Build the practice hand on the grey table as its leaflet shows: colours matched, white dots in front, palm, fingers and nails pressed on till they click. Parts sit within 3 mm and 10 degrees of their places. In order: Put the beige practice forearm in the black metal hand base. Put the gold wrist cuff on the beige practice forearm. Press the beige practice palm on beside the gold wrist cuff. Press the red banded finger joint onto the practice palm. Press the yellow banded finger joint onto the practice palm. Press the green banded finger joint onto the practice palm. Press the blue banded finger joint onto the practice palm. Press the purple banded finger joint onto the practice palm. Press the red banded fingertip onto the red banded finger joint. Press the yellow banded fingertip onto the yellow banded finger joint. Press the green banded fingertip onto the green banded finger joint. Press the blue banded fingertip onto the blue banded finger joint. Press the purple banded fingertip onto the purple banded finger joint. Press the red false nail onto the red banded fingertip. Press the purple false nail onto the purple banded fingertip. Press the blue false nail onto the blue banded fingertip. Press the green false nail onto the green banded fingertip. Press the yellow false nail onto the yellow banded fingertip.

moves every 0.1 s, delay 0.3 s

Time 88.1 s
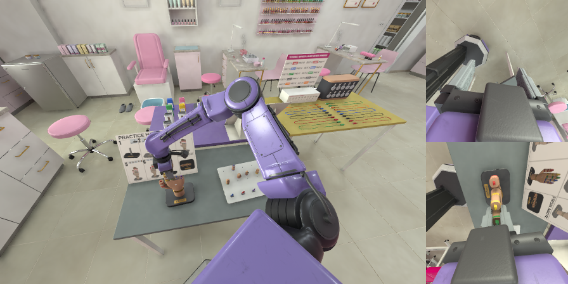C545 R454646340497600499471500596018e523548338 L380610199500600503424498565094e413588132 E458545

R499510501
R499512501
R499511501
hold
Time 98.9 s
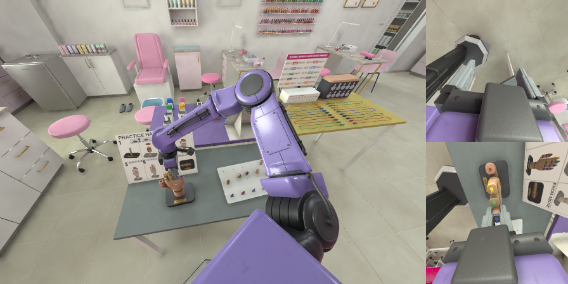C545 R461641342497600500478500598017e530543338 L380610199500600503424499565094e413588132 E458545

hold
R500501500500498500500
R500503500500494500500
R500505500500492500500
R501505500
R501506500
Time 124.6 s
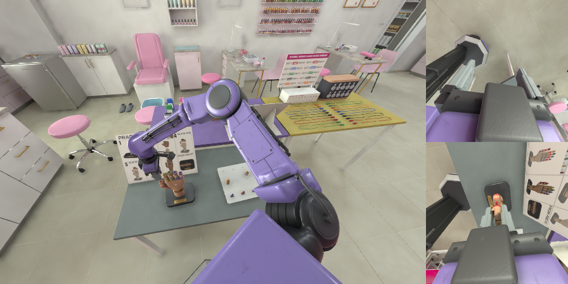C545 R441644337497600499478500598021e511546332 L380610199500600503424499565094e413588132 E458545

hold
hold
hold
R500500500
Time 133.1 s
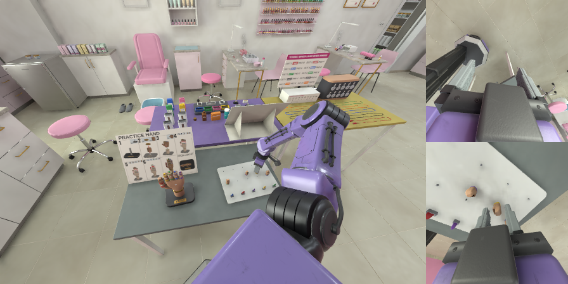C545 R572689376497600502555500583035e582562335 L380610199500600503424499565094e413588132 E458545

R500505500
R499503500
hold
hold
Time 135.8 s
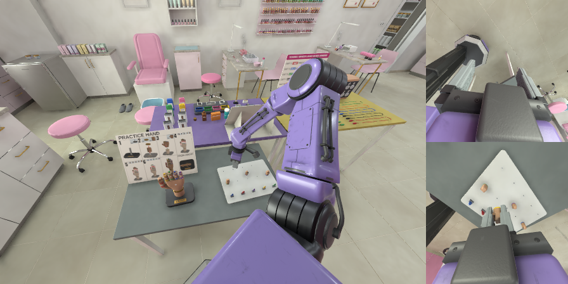C545 R531659364498600501532499595017e561535333 L380610199500600503424499565094e413588132 E458545

R443473482499489500500
R443473481499490501500e480491494
R443472481499490501500e480493494
R444471482500490501500e478494494
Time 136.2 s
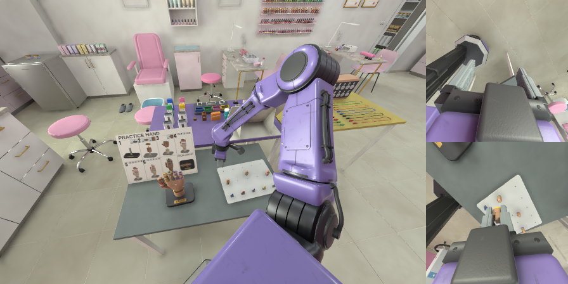C545 R511648358497600501519499598017e552528329 L380610199500600503424499565094e413588132 E458545

R443472483500489500500
R443474484500489500500
R443476484499489500500
R444478485499490501500
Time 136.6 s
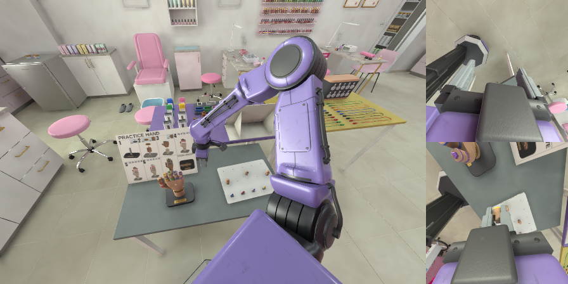C545 R490638351497600501506499600017e543525327 L380610199500600503424499565094e413588132 E458545

R446480485500490501500
R450484485500491501500
R454487486500491501500
R460493488500492501500
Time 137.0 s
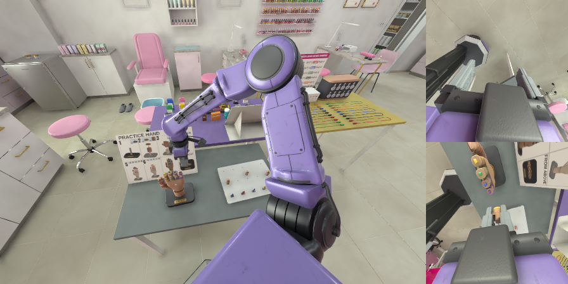C545 R470629346497600500493500600017e532524325 L380610199500600503424499565094e413588132 E458545

R466498490500494501500e478511500
R475505493500496500500
R484509495500497500500
R492512497
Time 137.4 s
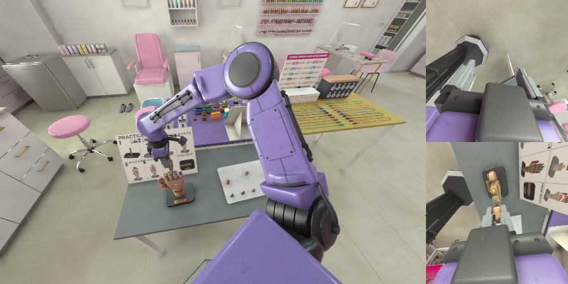C545 R453625341497600500481500598017e521526323 L380610199500600503424498565094e413588132 E458545

R497512499
R500511500
R501510500
R501508499
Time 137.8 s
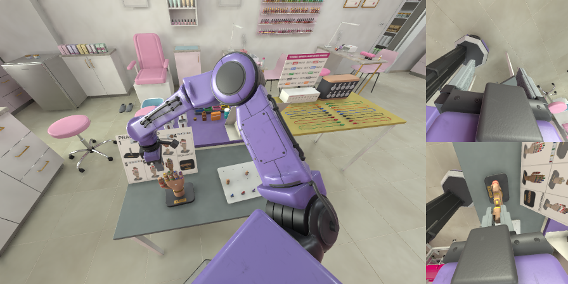C545 R448628339497600499478500598017e515530323 L380610199500600503424499565094e413588132 E458545

R500505500
R500502500
hold
hold
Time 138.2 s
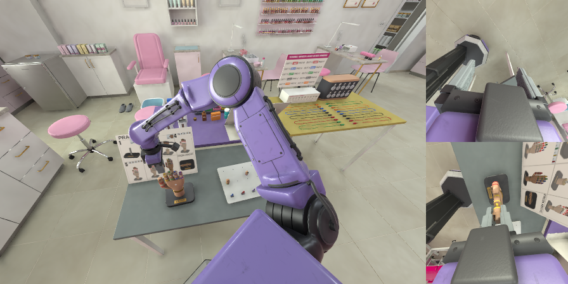C545 R448632339497600499478500598017e514531323 L380610199500600503424499565094e413588132 E458545

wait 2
R500501500
R500503500
R500505500
R500506500
R500507500
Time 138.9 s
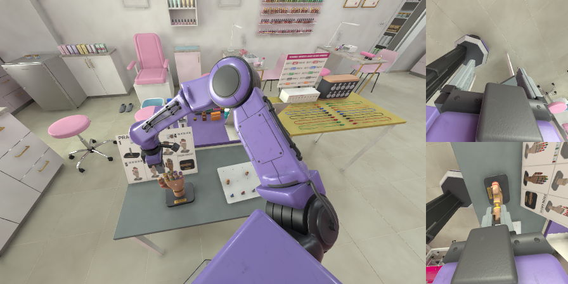C545 R448632339497600499478500598017e513532323 L380610199500600503424499565094e413588132 E458545

R501507500
R501506500
R500506499
R500506499
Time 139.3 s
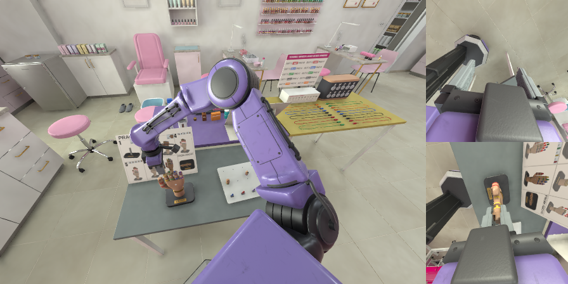C545 R448634339497600499478500598017e513532324 L380610199500600503424499565094e413588132 E458545

R500506500
R501506501
R501507500
R501508500
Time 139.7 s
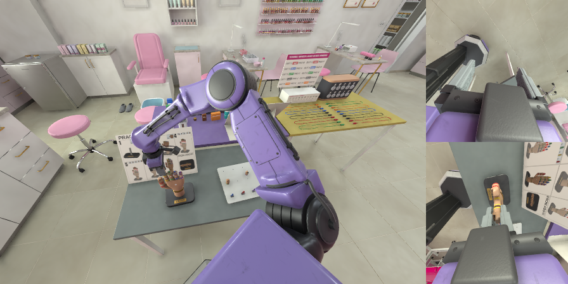C545 R448637338497600499478500598017e512533324 L380610199500600503424499565094e413588132 E458545

R501509500
R500510500
R500511500
R500509500
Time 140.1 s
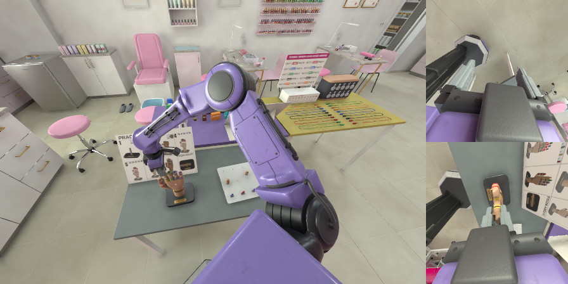C545 R448638339497600500478499598017e511534325 L380610199500600503424498565094e413588133 E458545

hold
R500508500
R501506500
R501503500
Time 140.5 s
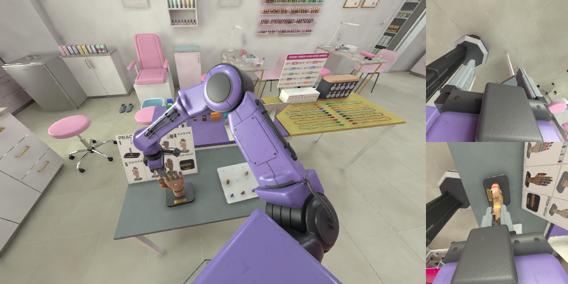C545 R447639339497600500478499598017e510535325 L380610200500600503424498565094e413588133 E458545

R500501501
R500500501
R500499500
hold
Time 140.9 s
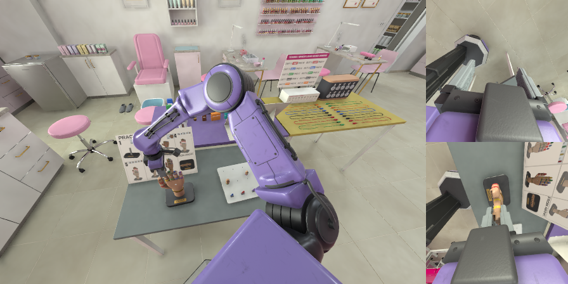C545 R448639339497600500478499598017e511534324 L380610199500600503424498565094e413588133 E458545

hold
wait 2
R500499500500500500518
hold
R500500500
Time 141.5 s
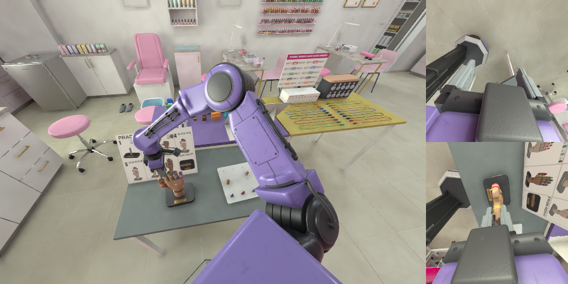C545 R448639339497600499478500598017e511534324 L380610199500600503424499565094e413588132 E458545

hold
R500495500
R500484500
R501470499
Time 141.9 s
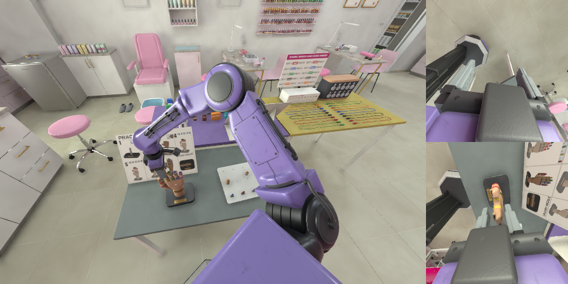C545 R448639339497600500478500598035e511534324 L380610199500600503424499565094e413588132 E458545

R502456499
R514460503
R533479510e535485504
R548503514
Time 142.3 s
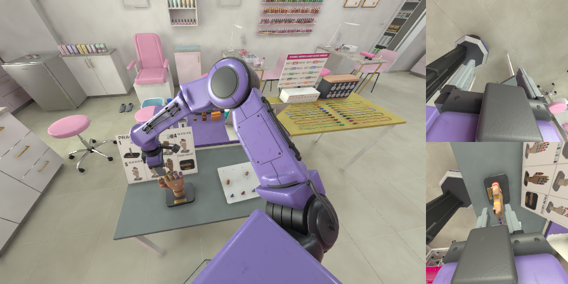C545 R448632338497600500478500598035e513532323 L380610199501600503424499565094e413588132 E458545

R554520515
R553529514
R552533513
R551533512
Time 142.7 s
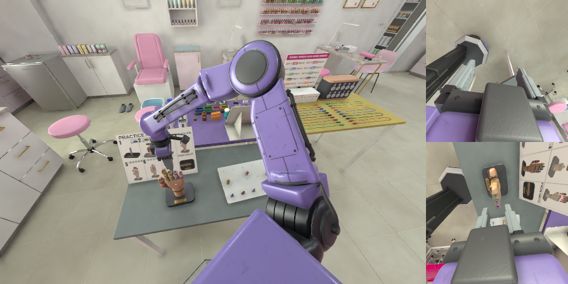C545 R460625342497600500478500598035e524526324 L380610199501600503424499565094e413588133 E458545

R551532511500499500500
R551533511e527510512
R550534512e525512512
R548537512e521514512
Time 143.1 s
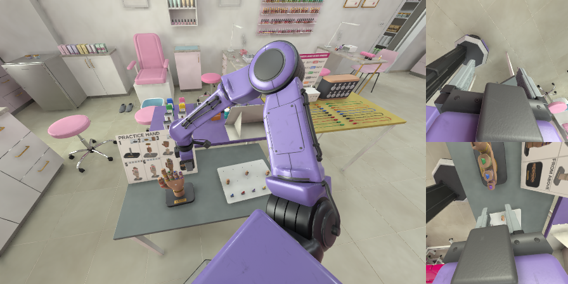C545 R479637347497600499478500598035e535527328 L380610199501600503424499565094e413588132 E458545

R547538511
R546539511
R545540511
R543539511
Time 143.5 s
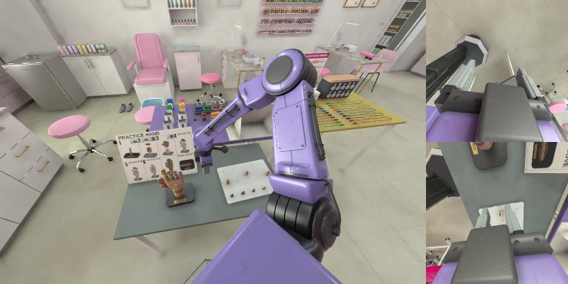C545 R497650351496600499477500597035e544531332 L380610199500600503424499565094e413588132 E458545

R540537510
R535533509e511520510
R529530506e509520509
R523526505
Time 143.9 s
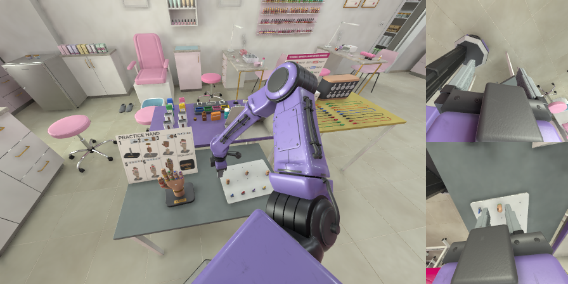C545 R513665355497600499477500597035e549538337 L380610199501600503424499565094e413588132 E458545

R519523504
R514519503
R508515503
R504510502
